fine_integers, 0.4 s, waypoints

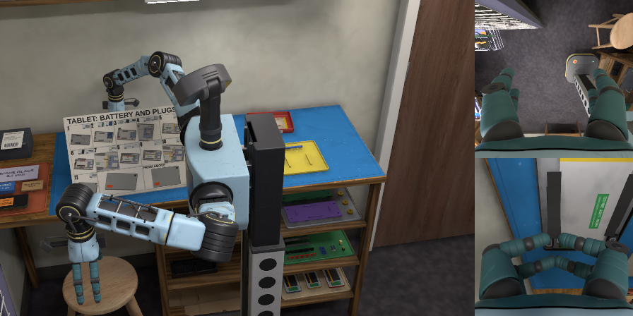R 358 -677 902, 6 0 -100, -2 100 0, 9, tips 19 -12 109, 19 13 109, -19 6 107, -19 -5 107. L 387 408 1190, 0 0 -100, 0 -100 0, 112, tips 19 66 131, 19 -66 131, -19 -66 131, -19 66 131. Base. Camera 207 1409 2227, -13 -80 -59, -99 16 1
35838,-67711,90245,-357,30814,8,904,1855,-1227,10893,1857,1297,10877,-1857,621,10708,-1857,-499,10748,38732,40848,118962,31411,-2,-30,11170,1857,6607,13106,1857,-6614,13101,-1857,-6614,13101,-1857,6608,13104,0,0,0

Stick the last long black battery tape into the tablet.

36160,-67731,89816,-500,30896,-38,0,1856,-631,10452,1857,384,10266,-1857,27,10309,-1857,73,10299,38733,40854,118958,31411,-2,-14,11170,1857,6607,13106,1857,-6614,13101,-1857,-6614,13101,-1857,6609,13104,14,-17,-2
